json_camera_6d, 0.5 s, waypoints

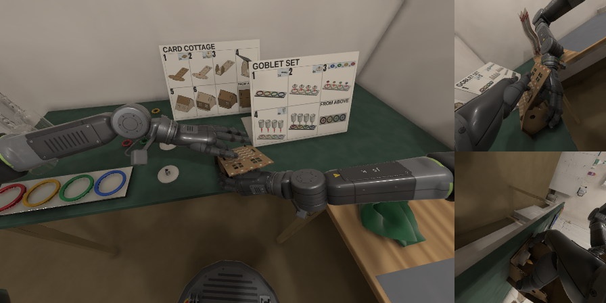R 46 69 524, -24 -39 89, -89 46 -4, 92, tips 14 -4 124, 21 87 126, 4 120 123, -12 106 122, -21 39 60. L -31 25 447, 38 62 69, -91 38 15, 11, tips 54 -101 79, 22 -104 125, 4 -151 105, -18 -144 98, -40 -122 87. Base. Head 3 40. Camera 474, -1 -64 -76
{"right": {"position": [0.046, 0.069, 0.524], "rotation": [0.395, 0.799, 0.454, -0.886, 0.462, -0.042], "gripper": 0.092, "thumb": [0.014, -0.004, 0.124], "index": [0.021, 0.087, 0.126], "middle": [0.004, 0.120, 0.123], "ring": [-0.012, 0.106, 0.122], "little": [-0.021, 0.039, 0.060]}, "left": {"position": [-0.031, 0.025, 0.447], "rotation": [0.167, 0.686, -0.708, -0.912, 0.381, 0.154], "gripper": 0.011, "thumb": [0.054, -0.101, 0.079], "index": [0.022, -0.104, 0.125], "middle": [0.004, -0.151, 0.105], "ring": [-0.018, -0.144, 0.098], "little": [-0.040, -0.122, 0.087]}, "base": [0.000, 0.000, 0.000], "head": [0.053, 0.699]}

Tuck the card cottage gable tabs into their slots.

{"right": {"position": [0.047, 0.073, 0.529], "rotation": [0.415, 0.794, 0.445, -0.881, 0.473, -0.022], "gripper": 0.096, "thumb": [0.013, -0.012, 0.123], "index": [0.027, 0.094, 0.125], "middle": [0.004, 0.130, 0.119], "ring": [-0.013, 0.122, 0.117], "little": [-0.021, 0.039, 0.060]}, "left": {"position": [-0.031, 0.026, 0.448], "rotation": [0.164, 0.685, -0.710, -0.915, 0.375, 0.150], "gripper": 0.014, "thumb": [0.054, -0.101, 0.079], "index": [0.021, -0.110, 0.123], "middle": [0.004, -0.154, 0.101], "ring": [-0.018, -0.144, 0.098], "little": [-0.040, -0.123, 0.085]}, "base": [0.000, 0.000, 0.000], "head": [0.053, 0.699]}
